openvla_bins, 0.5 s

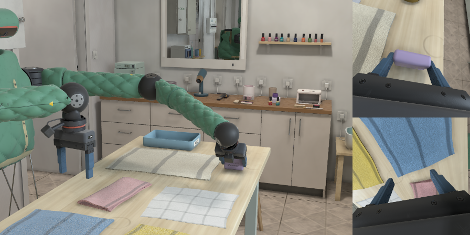R -283 151 1261, 0 98 22, -88 -10 45, 85. L 226 175 1752, 22 55 80, 94 8 -32, 75. Camera 582, 0 -98 -21

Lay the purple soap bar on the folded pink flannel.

127 128 128 128 128 128 196 82 102 96 79 91 132 152
